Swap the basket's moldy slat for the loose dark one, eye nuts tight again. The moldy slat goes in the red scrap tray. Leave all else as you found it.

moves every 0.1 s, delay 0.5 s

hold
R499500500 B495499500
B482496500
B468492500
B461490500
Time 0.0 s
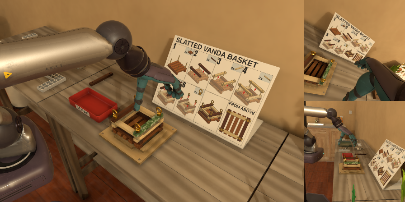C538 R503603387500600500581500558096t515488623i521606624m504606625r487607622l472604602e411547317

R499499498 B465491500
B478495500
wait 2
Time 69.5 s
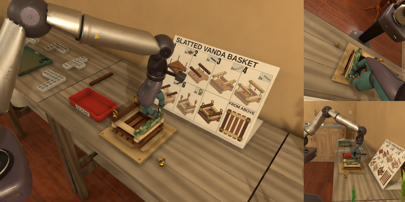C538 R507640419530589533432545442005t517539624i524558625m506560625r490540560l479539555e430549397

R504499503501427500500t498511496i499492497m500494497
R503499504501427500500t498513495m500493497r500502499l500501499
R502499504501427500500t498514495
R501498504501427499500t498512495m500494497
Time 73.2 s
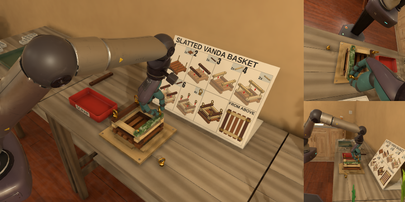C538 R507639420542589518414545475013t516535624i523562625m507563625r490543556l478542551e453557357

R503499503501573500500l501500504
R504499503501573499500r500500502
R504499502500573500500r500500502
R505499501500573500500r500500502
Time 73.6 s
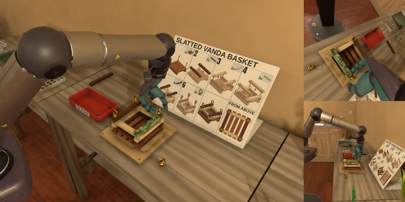C538 R507638420542589483422545543036t515521624i524573625m507573625r490540561l478540555e450554360

R505499499500573500500e486491518
R505499498500573499500
R505499496500573499500
R504499495500573499500
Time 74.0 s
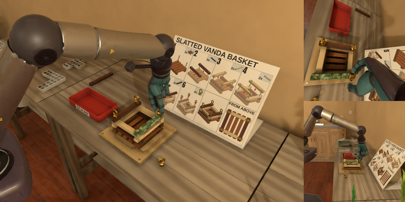C538 R507638420514589457482545587036t515521624i524573625m507573625r490540564l479539560e446550365

R503499495500574499500
R502499494500574500500
R501499494500573500500
R500499494500573500500
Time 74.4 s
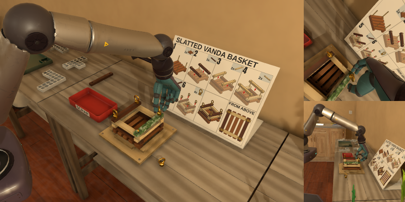C538 R508638420476589461555546570036t515521624i524573625m507573625r490540565l479539560e441547372

R498499494500573499500
R497499494499573500500
R496499494499573500500
R495500495500573500500e497505515
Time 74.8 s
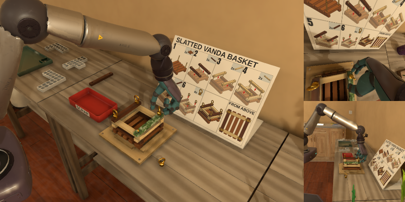C538 R508638420454589493589546503036t515521624i524573625m507573625r490540565l479539560e436545380

R494500497500573500500e498505513
R494500498500573501500
R494500499500574501500
R494501500500574501500
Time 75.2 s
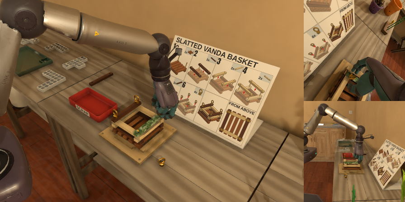C538 R508638420465589530559546434036t515521624i524573625m507573625r490540565l479539560e432545387

R494502501500573500500
R494502502500569501500
R496502502500549501500
hold
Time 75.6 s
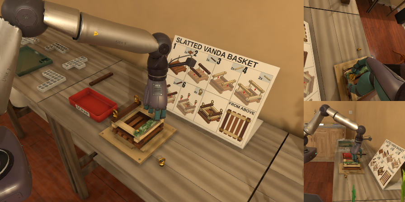C538 R507638419501589546488546412036t515521624i524573625m507573625r490540565l479539560e430546392

R499500499500509500500
hold
hold
hold
